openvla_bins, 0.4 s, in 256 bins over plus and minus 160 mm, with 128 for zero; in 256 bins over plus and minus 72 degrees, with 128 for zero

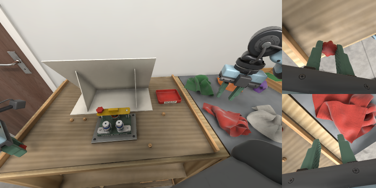R 354 7 424, 0 75 66, 90 29 -33, 34. L -400 180 330, 0 75 66, 81 39 -44, 26. Base. Camera 1289, 0 -75 -66

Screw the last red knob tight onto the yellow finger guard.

128 128 128 128 128 128 79 203 90 138 128 87 92 0 128 128 128
